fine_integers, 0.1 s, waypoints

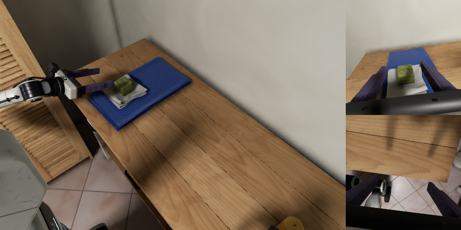R 407 -332 113, 0 0 -100, 0 -100 0, 128. L 512 454 167, 94 4 -35, 4 -100 0, 90. Camera 280 -288 813, 39 49 -78, 77 -64 -2
40670,-33182,11276,-31413,5,9,12800,51150,45425,16725,-25623,-455,-17733,9008

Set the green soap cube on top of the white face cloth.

40668,-33168,11294,-31410,-1,0,12800,50459,45421,19578,-25586,-547,-17729,9008
